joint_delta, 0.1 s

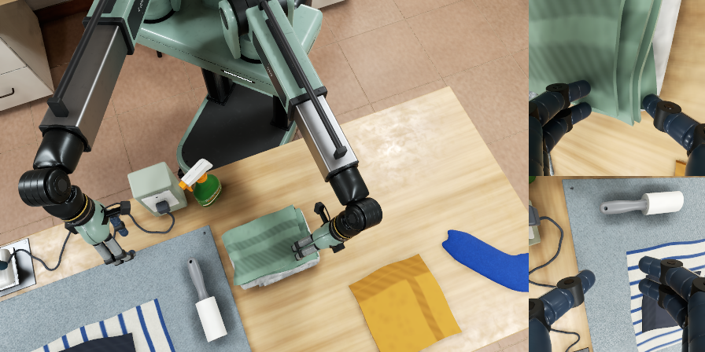R joints -22 104 268 13 -92 -20, 693 148 1154, 10 29 -95, 71 65 27, 40, tips 0 -29 146, 12 28 146, -12 28 146. L joints 48 87 153 25 -88 -94, 507 522 962, 30 -30 -91, -64 64 -42, 48, tips 0 33 145, 12 -32 146, -12 -32 147. Torso joints 707. Camera 700 507 2008, -30 -16 -94, -41 91 -2

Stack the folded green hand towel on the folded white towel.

Rt500500500i500500500m500500500 L505498501513498495501t500500500i500500500m500500500
